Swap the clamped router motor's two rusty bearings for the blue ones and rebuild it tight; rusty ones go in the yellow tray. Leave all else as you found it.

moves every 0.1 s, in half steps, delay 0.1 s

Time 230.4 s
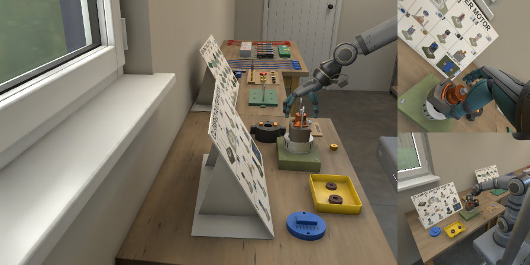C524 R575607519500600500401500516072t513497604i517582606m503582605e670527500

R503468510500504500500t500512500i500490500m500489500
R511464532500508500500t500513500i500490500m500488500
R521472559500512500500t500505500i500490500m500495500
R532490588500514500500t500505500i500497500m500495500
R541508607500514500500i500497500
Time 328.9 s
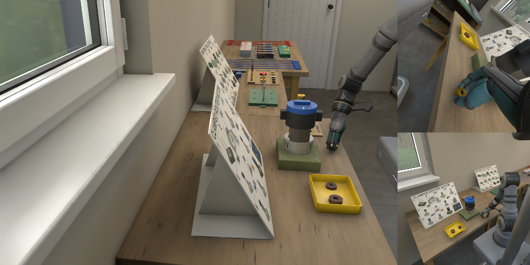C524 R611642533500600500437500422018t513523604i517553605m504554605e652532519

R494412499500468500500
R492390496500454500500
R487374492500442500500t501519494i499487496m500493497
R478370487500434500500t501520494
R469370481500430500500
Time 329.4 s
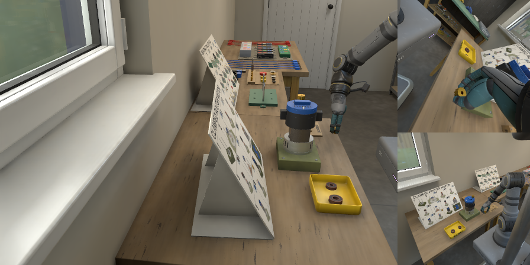C524 R609623533499600500458500409017t513523604i518553605m503553605e659528512

R456376473499426498500m501493497
R444382464499422498500
R427398454499420498500
R413416445500418500500
R398438435500422500500
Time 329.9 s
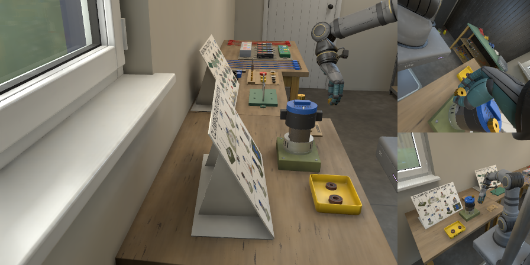C524 R602599528500600500506500400017t513523604i517553605m503553605e656529511

R391462429500426500500
R395484431497438500500
R409502440497452500500
R435514458498470501500
R465524479498484501500
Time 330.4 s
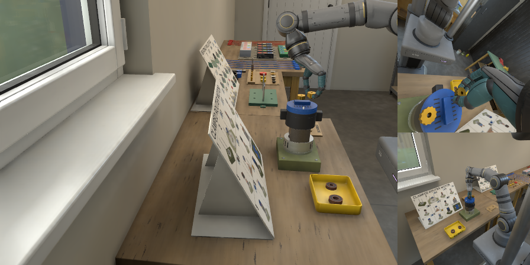C524 R578589513501600500560500420017t513523604i517553605m503553605e636537514

R487524492
hold
R500506500
hold
hold
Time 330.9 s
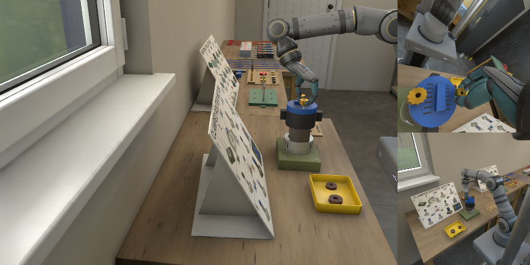C524 R574593510500600500565500424017t513523604i517553605m503553605e631541514

hold
R501500502
R503502500
R503506500
R500508500
R500508500
R500508500
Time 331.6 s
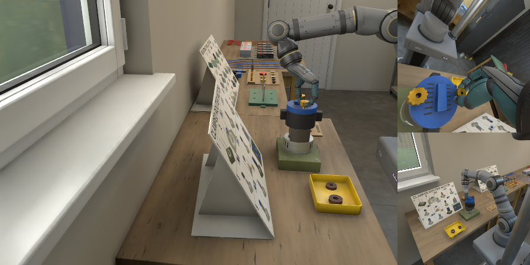C524 R574594509500600500565500424017t513523604i517553605m503553605e631541514

R501504502
hold
hold
R498502501500548500500
R498502501500596500500
R498500501500632500500
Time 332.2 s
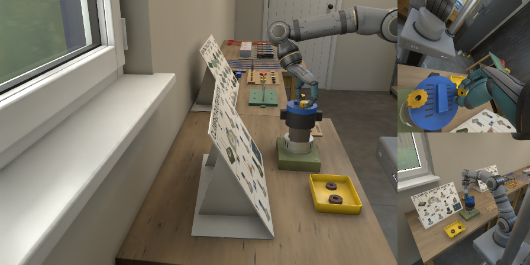C524 R574594509500600500554500416017t513523604i517553605m503553605e632540514

R498500501500644500500
R498500501500646500500
R498500501500646500500
R498500501500646500500
R498500501500646500500
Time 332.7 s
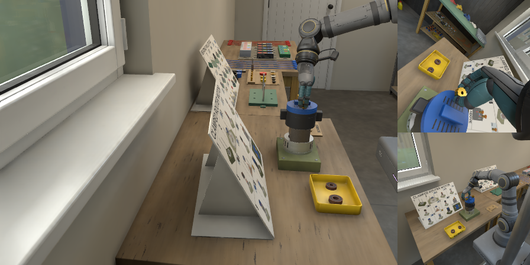C524 R574594509500600501453501412017t512523604i517553605m503553605e652529509

R500500503500644500500
R498500504500640503500e585496450
R498500504500630503500e558502438
R498500504501622502500e532508422
R500500503501620502500
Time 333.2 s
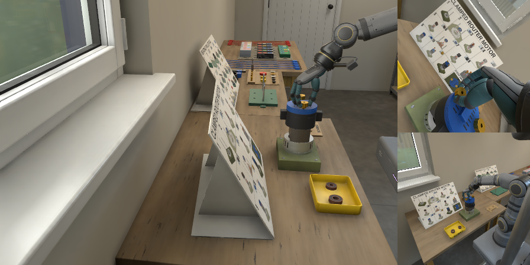C524 R573594509500600499400500496017t512524604i518553606m503554605e672527499

R500500503502624499500
R498500504502630499500e463522408
R498500504502638499500
R499498506503642500500e413546398
R499500506502646499500
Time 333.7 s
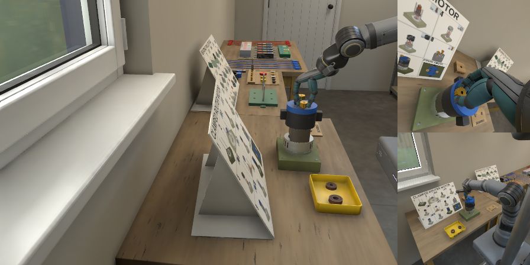C524 R573594509500600499439501580017t512524604i518554606m503554605e669531480

R501500504500646500500
R501500504500646500500
R501502504500630500500
R502502503499586498500
hold
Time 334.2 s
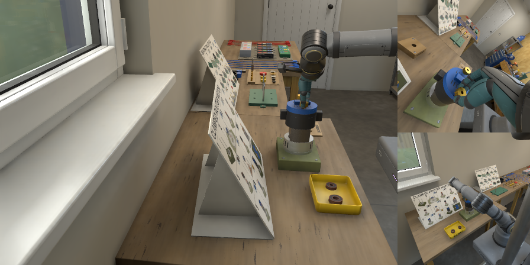C524 R573595509499600501538500592017t512524604i518553606m503554605e644546463

R501500502499512498500
hold
R501500502
hold
R501500502500498500500t501513496i500491497m500495498
R501500502500494500500t500503499i500498499m500499499
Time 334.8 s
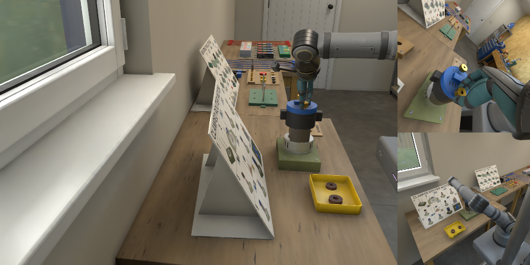C524 R573595509500600500548500588017t512524604i518553606m503554605e638549464

R500500500498478501500t500499500i500501500m500501500
R500498500498440501500t500499500i499501500m500502500
R500498500500400500500t500498500i500502500m500502500e598440515
R500498500500374500500t500498500i500502500m500502500
R500498500500364500500t500495500i500506500m500505500
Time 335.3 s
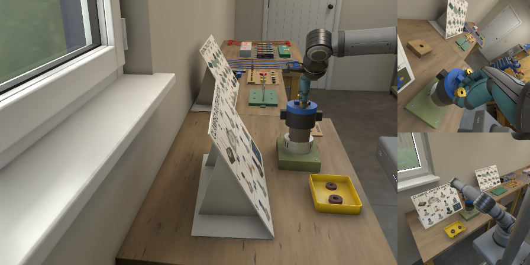C524 R573594509500600500511500599023t513521604i518556606m503556605e647544464

R500500500500362500500t500497500m500504500
R500504500500362500500i500503500
R502506499500362500500
R502506499500364500500i500499500
R500504500501372502500
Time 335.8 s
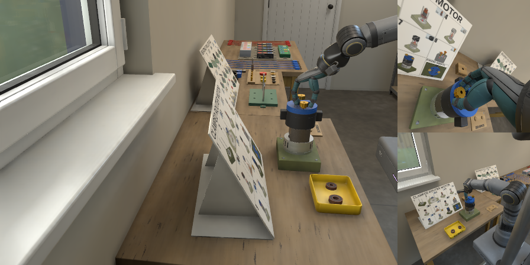C524 R573594509501600499420501560030t513518604i518561606m503561605e670530483

R500500503501380502500
R498500504501382502500
R498498504501378502500
R498498504501372502500
R498498504500366503500
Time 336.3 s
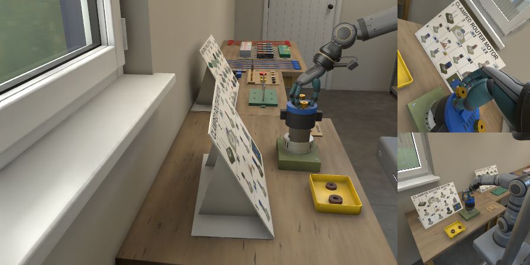C524 R574595509501600500404501473030t513518604i518560606m503561605e672527499

R498498504500364503500
R498498504498362501500
R499500506498362501500
R501500504498362501500
R501500504498362501500
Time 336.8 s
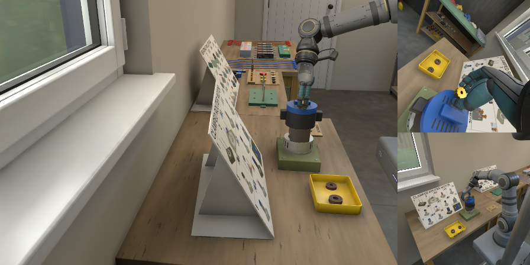C524 R574595509500600501473501404030t513518604i518560606m503561605e652530510

R501500502500362500500
R500500503499392498500
R500500503499436498500
hold
hold
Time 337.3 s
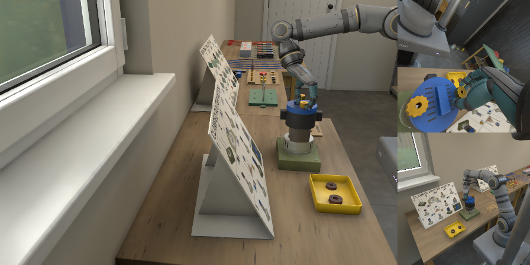C524 R574595509500600500550500413030t513518604i518560606m503561605e634539515

hold
R500498500i500497500m500499500
R500498500500502500500t500505500i500493500m500495500
R500498500500504500500i500493499
R500500500500506500500t500505500i500492499m500495500
R501500502500506500500t500502500i500498500m500495500
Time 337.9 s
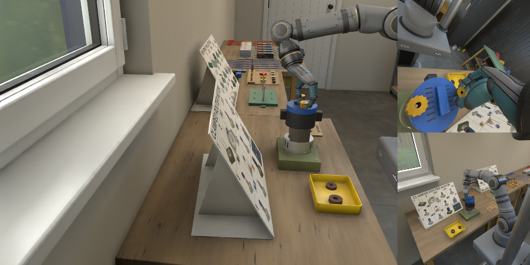C524 R574594509500600500550500413022t513521605i518555606m503556605e634539515

R500500503500508500500t500499500m500495500
R500500503500518500500t500501500i500497500m500499500
R498500501500556500500t501509498i500492498m501498499
R500500500500598500500t502517495i499487495m501495497
R500500500500628500500t502521493i499484494m500493497
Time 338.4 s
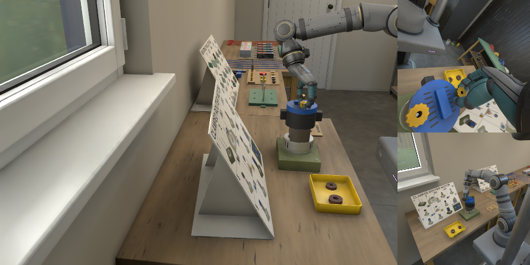C524 R574595509500600500531500405019t512522605i518554606m504554606e636537515

R500498500500640500500m500493497
R500498500500642500500i499486495
R498498501500642500500t503520493
R498498501500642500500
R498498501500642500500
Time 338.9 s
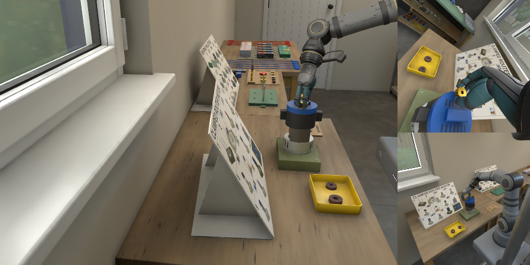C524 R574595509501600500434501425017t512524604i519553606m503553605e657528507

R498498501501634502500e582496445
R498498501501626502500e556504434
R498498501501620502500t504519494
R498498501501618502500e510514416
R498498501501620502500
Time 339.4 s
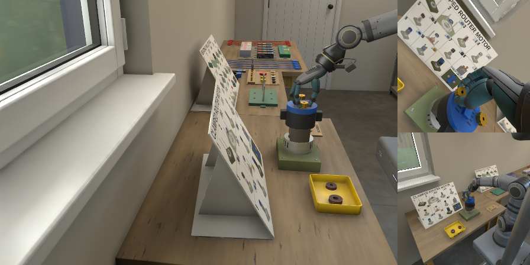C524 R574595509501600499401501513017t512524604i519553606m503554605e673527495

R497498502503628500500
R498498504502636499500e438538394
R498498504502642499500
R498498504502644499500
R501500504502644499500
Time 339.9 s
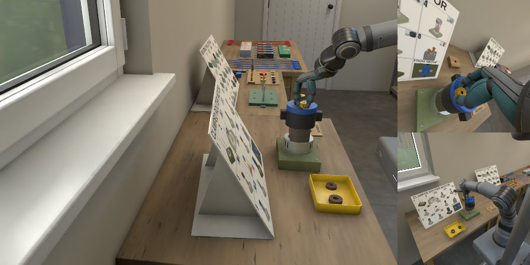C524 R573595509500600500456500590017t514524604i519553606m503554605e665534473

R501500504500644500500
R501500504500642500500
R502500503500628500500e382562512
R502500503499584498500t501517494m501491496
R504500502499542498500
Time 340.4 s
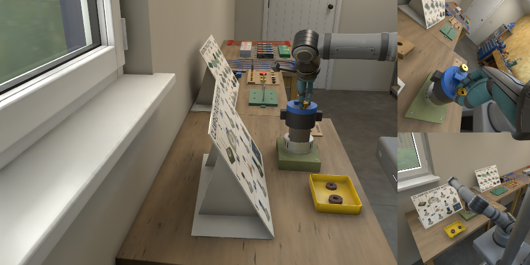C524 R573595509500600501555500584016t514525604i519552606m503555606e638550463

Rt500511496i498490496m500493497
Rt500512496
Rt500515495i498489496
R502498499500496500500t500510498i499492498m501496499
R502498499500494500500t500502500i500498500m501499500
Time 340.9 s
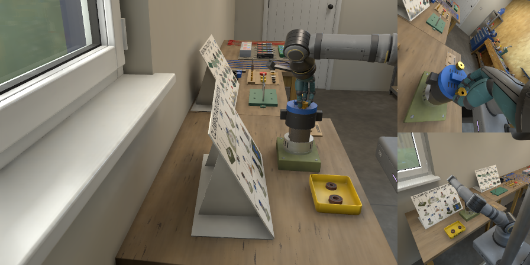C524 R573595510500600500563500577017t514524604i518552605m503554605e633552465

R502498499500478500500t500499500i501500500m500501500
R500498500500436500500t500499500i500501500m500501500
R500498500500394500500t499498500i500501500m500502500
R500498500500366500500t499497500i500502500m500502500e628420513
R500498500500356500500t499496500i500506499m500505499
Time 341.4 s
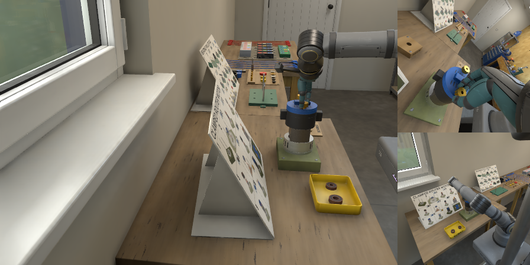C524 R573595509500600500528500596022t515522604i519556606m503557606e641548463

R500500500500352500500t499497500i499506499
R502502499500352500500i499504499m500502500
R502506499500354500500t499499500i499501500e596446608
R502508499502360499500
R500506500502368499500t499500500
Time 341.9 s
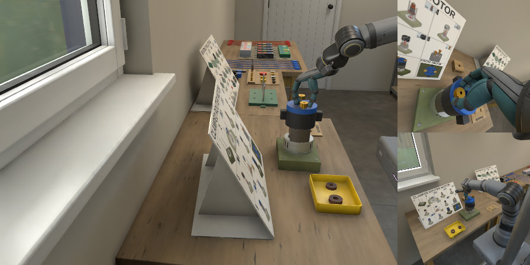C524 R573594509500600499428500569030t514518604i518561605m503560605e668531479

R500504503502378499500
R501502504500382500500
R499500506501382502500
R499498506500378503500
R498498504500370503500
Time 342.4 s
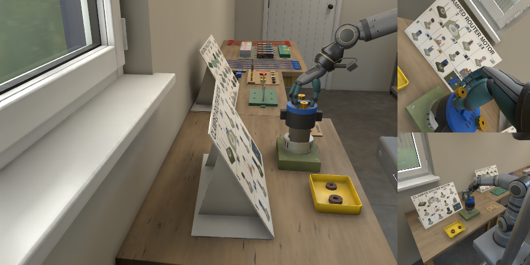C524 R574595509501600500401501484030t513518604i517561605m503560605e673527497

R498498504500362503500
R500498503500356503500
R500500503498354501500
R501500504498356501500
R501500504500356500500
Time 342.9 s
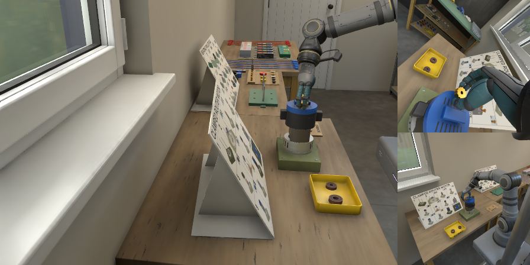C524 R574595509500600501464501407030t513518604i517561605m503560605e655529509

R501500504500356500500
R500500503499374498500
R500500503499420498500
R500498503499464498500
R501498502500490500500
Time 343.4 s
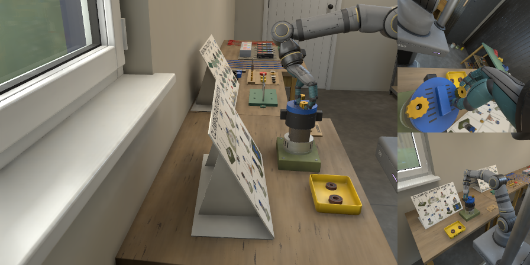C524 R573595509500600500549500413030t513518604i517561605m503560605e634538516

hold
hold
R500498500500502500500t500504500i500496500m500495500
R500498500500504500500t500505500
R500500500500504500500i500495500m500495500
R500500500500506500500t500504500i500495500m500495500
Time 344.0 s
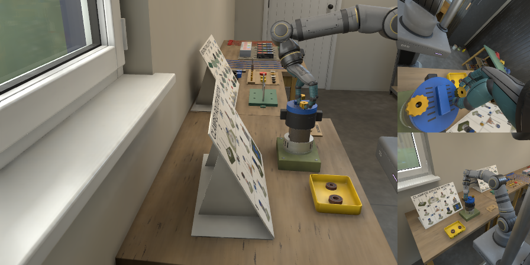C524 R574595509500600500550500413024t513521604i517558605m503557605e634539516

R500500500500508500500t500499500i500495500m500495500
R501500502500518500500t500503499i500498499m500499499
R500500503500556500500t501512497i500494498m500497498
R498500501500598500500t502520494i500490496m501495497
R500500500500628500500t502520493i499489496
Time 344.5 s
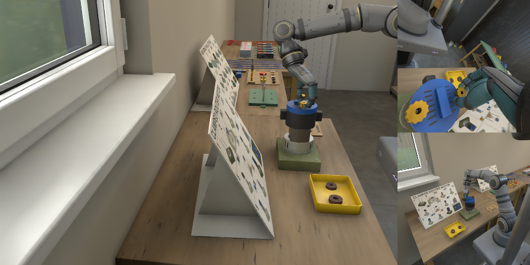C524 R574595509500600500538500407019t512522604i518555605m503554605e636537515

R500498500500638500500i499488496m500493497
R500498500500642500500t502519494
R499498498500642500500
R499498498500642500500m501493498
R498500501501642502500
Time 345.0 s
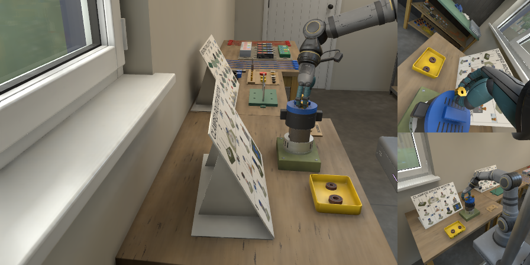C524 R574595509501600501451501413017t513524604i518554605m503553605e657528507

R498498501500634503500
R498498501500626503500e556504434
R497498500500620503500
R496500501501618502500
R496498501503620500500e486520406
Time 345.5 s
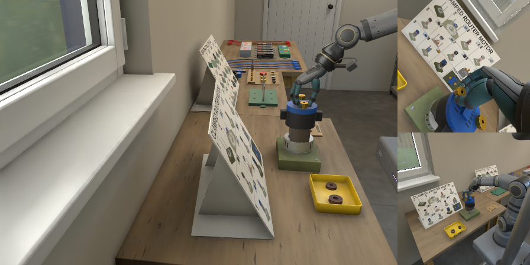C524 R574595509500600499400500505017t512525604i518555605m503554606e673527495

R497498502502628499500
R497498502502636499500e436542386
R497498502500642500500
R498500504501644502500
R498500504500644500500
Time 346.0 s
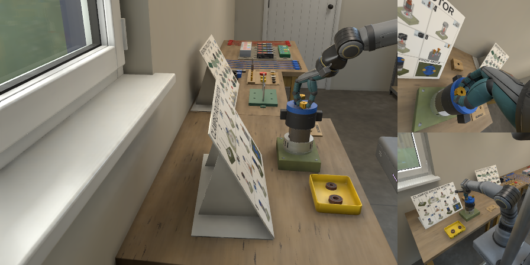C524 R573595509500600500447500585017t512524604i518555605m503554606e665534472

R498500504500642500500
R499500506500642500500
R501500504500628500500t504519494e380562516
R501500504499586498500
hold
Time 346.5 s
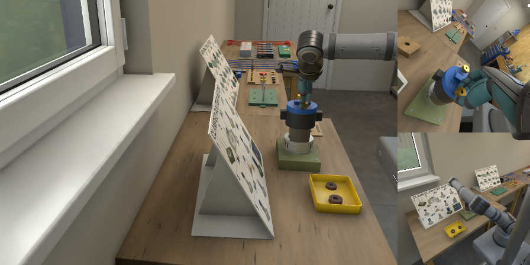C524 R573595509500600501548499588017t513525604i518555605m503554606e638551463

hold
R500498503
hold
Rt501512496i499492498m500495498
R500498503498494501500t500503500i500498500m500499500
R500498503498478501500t500499500i500501500m500501500
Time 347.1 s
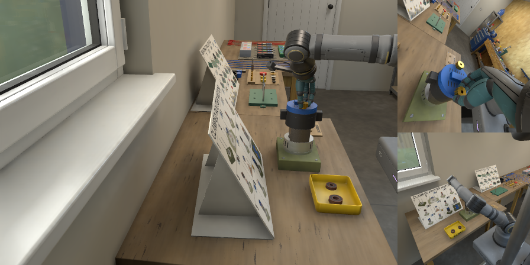C524 R573595509501600500563499578017t514524604i518555605m503554605e633553465

R500498503500436503500t500499500i500501500m500502500
R498496501500394503500t500498500i500502500m500502500
R500496500500366500500t500498500i500502500m500502500e629422510
R503496500500358500500t500496500i500504500m500505500
R501498502500356500500t499497500
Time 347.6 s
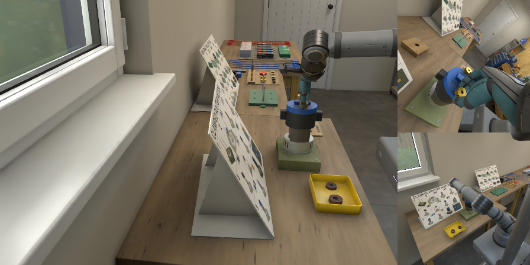C524 R573595509500600500517500599023t514521605i518557605m503557606e647545463

R500502500500356500500i500502500m500503500
R500504500500356500500
R500506500500358500500
R500506500500368500500
R500504500501378502500
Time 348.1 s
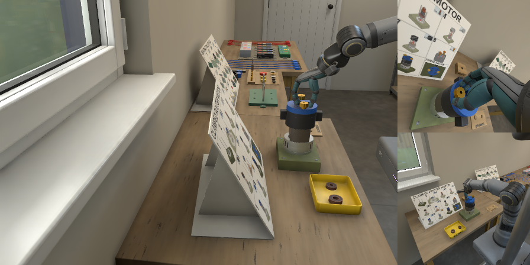C524 R573594509500600499421501561029t513519605i518560605m503561606e671529484

R500502503501382502500
R500500503501382502500
R499498506501378502500
R498498504501370502500
R498498504500362503500
